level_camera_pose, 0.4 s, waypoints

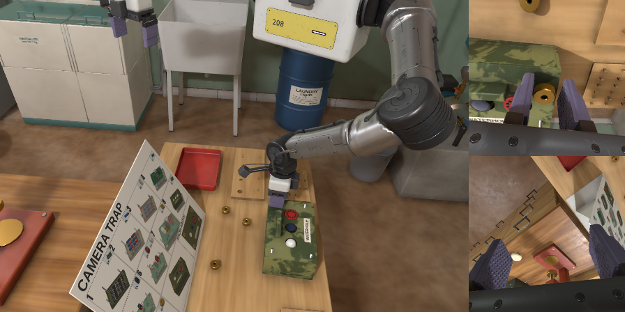R -233 330 872, 0 100 0, 84 0 -55, 94. L 150 709 697, 0 100 0, 22 0 98, 32. Base. Camera 803, 3 63 78, 100 -4 0
R442583468500600500584500445094 L538677424500600500522500598032 B500500500

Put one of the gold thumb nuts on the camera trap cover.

L538677424500600500429500571032
